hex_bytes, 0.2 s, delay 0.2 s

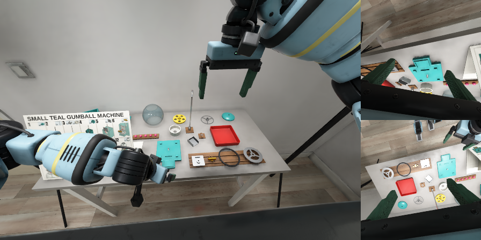R 119 170 303, 0 100 0, -100 0 -8, 110. L -81 473 223, 18 90 38, -90 0 43, 110. Base. Camera 577, 0 67 74, 100 0 0

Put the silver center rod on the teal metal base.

800800800800800800000800800800800800800000984800805
